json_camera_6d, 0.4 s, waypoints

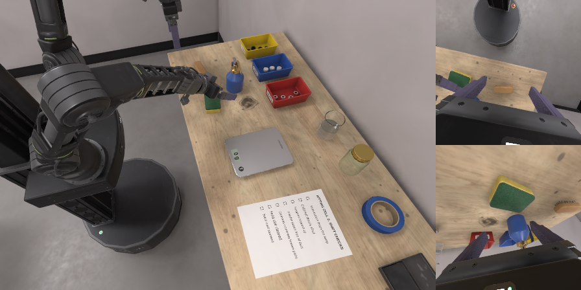R 19 -225 933, 51 -10 85, -72 -59 36, 110. L -176 -439 939, 1 54 84, -28 -81 52, 110. Camera 1656, -1 -54 -84
{"right": {"position": [0.019, -0.225, 0.933], "rotation": [-0.470, 0.799, 0.376, -0.718, -0.593, 0.364], "gripper": 0.110}, "left": {"position": [-0.176, -0.439, 0.939], "rotation": [-0.961, 0.239, -0.137, -0.276, -0.809, 0.519], "gripper": 0.110}}

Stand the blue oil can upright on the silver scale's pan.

{"right": {"position": [0.023, -0.256, 0.954], "rotation": [-0.375, 0.813, 0.445, -0.751, -0.548, 0.368], "gripper": 0.110}, "left": {"position": [-0.176, -0.439, 0.939], "rotation": [-0.961, 0.240, -0.136, -0.275, -0.809, 0.519], "gripper": 0.110}}
